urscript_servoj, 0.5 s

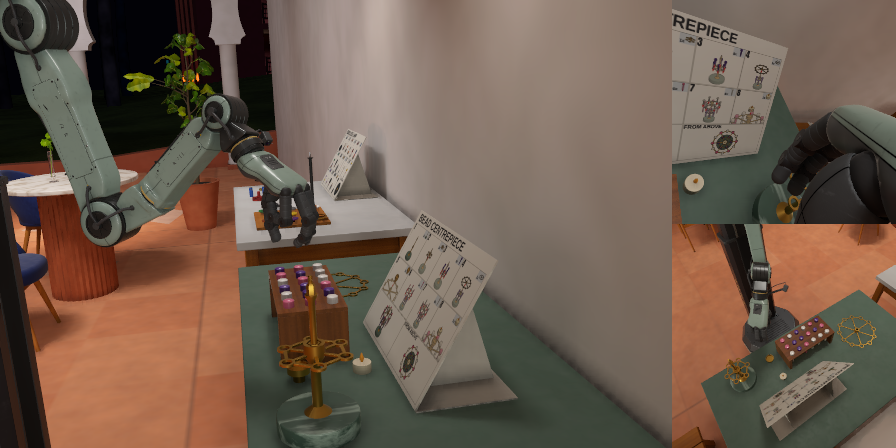R joints 24 9 125 -14 -99 16, 520 -233 290, 0 -1 -100, 68 -74 0, 45, tips 20 24 149, 30 88 150, 8 89 150, -13 49 80. Torso joints 730. Camera 400 -1418 594, 17 96 -23, 98 -19 -5
servoj([0.4215, 0.1639, 2.1754, -0.2481, -1.7252, 0.2872])
rq_move(154)
set_thumb([0.020, 0.024, 0.149])
set_index([0.030, 0.088, 0.150])
set_middle([0.008, 0.089, 0.150])
set_ring([-0.013, 0.049, 0.080])
set_torso([0.730])

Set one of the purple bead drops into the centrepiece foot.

servoj([0.1931, 0.0488, 2.2030, -0.3558, -1.6899, 0.4735])
rq_move(159)
set_thumb([0.020, 0.026, 0.149])
set_index([0.030, 0.087, 0.150])
set_middle([0.008, 0.088, 0.150])
